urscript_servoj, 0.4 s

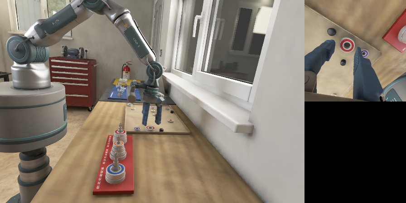R joints 38 49 92 -4 43 -117, 485 -366 847, -9 1 -100, -99 14 9, 54. Torso joints 200. Base. Camera 115 -991 1156, 51 81 -27, 86 -51 9
servoj([0.6601, 0.8562, 1.6044, -0.0618, 0.7556, -2.0418])
rq_move(103)
set_torso([0.200])
set_base([0.000, 0.000, 0.0000])

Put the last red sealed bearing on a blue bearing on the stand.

servoj([0.6564, 0.8841, 1.6053, -0.0635, 0.7272, -2.0355])
set_base([0.000, 0.000, -0.0001])
